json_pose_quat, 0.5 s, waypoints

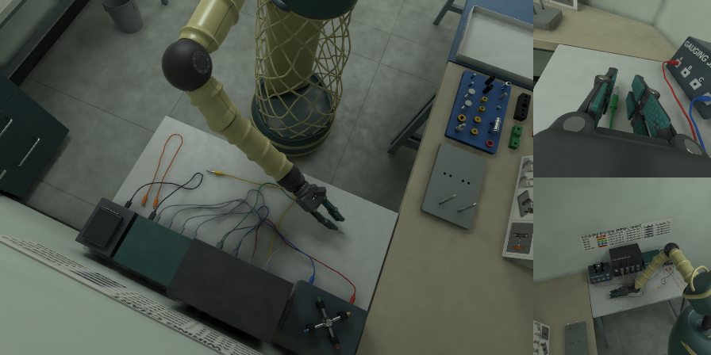R 859 -265 63, 80 47 -37, 50 -86 0, 27. Base. Camera 983 -580 1175, -30 13 -95, 34 94 2
{"arm": {"position": [0.859, -0.265, 0.063], "rotation": [0.146, -0.798, -0.217, -0.544], "gripper": 0.027}, "base": [0.000, 0.000, 0.000]}

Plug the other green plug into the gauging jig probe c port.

{"arm": {"position": [0.860, -0.262, 0.031], "rotation": [0.149, -0.795, -0.215, -0.548]}}
